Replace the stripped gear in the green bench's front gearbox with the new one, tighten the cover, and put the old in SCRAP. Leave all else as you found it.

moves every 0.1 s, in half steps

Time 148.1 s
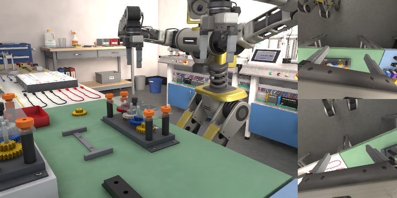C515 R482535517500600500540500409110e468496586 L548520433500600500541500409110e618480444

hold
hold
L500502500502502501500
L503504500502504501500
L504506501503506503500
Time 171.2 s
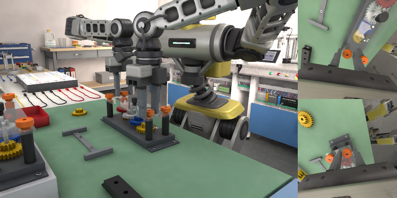C515 R477551451500600500589500546035e426495502 L498551397500600500567500574035e564476375

R500500500500586500500e503486500 L500500500500586500500e504514493
R500500500500606500500 L500500500501606498500
R500500500500608500500 L500500500500610500500
R500500500500608500500e504486501 L498500499500610500500e502516491
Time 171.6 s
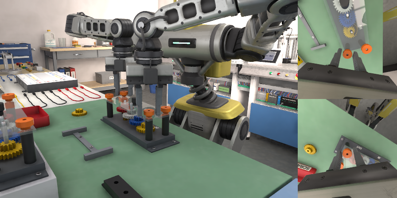C515 R477551451500600500595500467035e426493502 L498551397500600501600500501035e564480373

R500500500500610500500 L500500500500610500500
R500498500500610500500 L500500500500610500500
R500500500500610500500e503484503 L500500500500610500500e502516494
R500500500500608500500 L500500500499610502500
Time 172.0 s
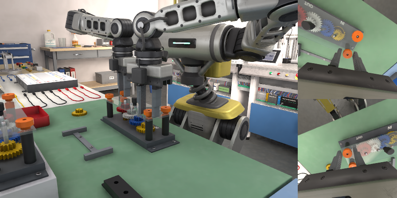C515 R477551451500600500540500408035e427489502 L498551397500600501568501427035e564483371

R500500500500608500500 L500500500497610500500
R500500500500610500500e505482504 L500500500498610499500e498512496
R500500500500610500500 L498500499500610500500
R500500500500608500500 L500500500500610500500
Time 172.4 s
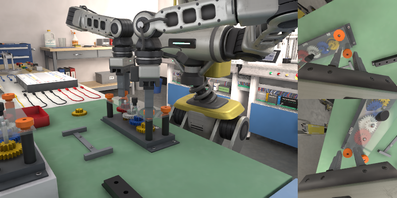C515 R477551451500600500461500408035e428486503 L498551397500600501493500400035e565487370

R500500500500608500500e506482502 L500500500500610500500e498510496
R500500500500608500500 L500500500498610499500
R502500501500608500500 L500500500500610500500
R500500500500610500500e507480501 L500502500500610500500e500512497
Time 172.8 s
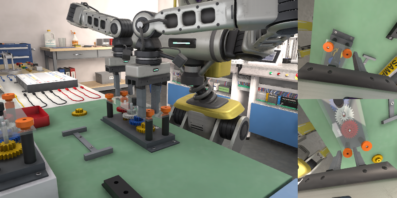C515 R477551451501600500406501465035e429482503 L498551397500600501422501437035e564490369

R500500500500610500500 L500500500499610502500
R500500500499608502500 L502500501499610502500
R500500500500608500500 L500500500498610499500e498508499
R500498500500610500500e512476502 L500500500498610499500
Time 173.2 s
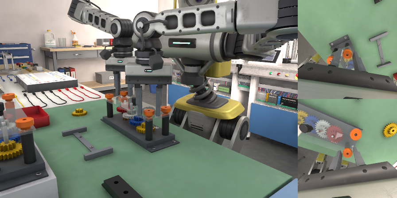C515 R477551451501600500410500544035e431478503 L498551397500600500401500515035e564492369

R500500500500610500500 L500500500500610500500
R500500500500608500500 L500500500500610500500
R500500500500608500500 L500500500500610500500e498510499
R500500500500608500500e517472499 L500500500500610500500
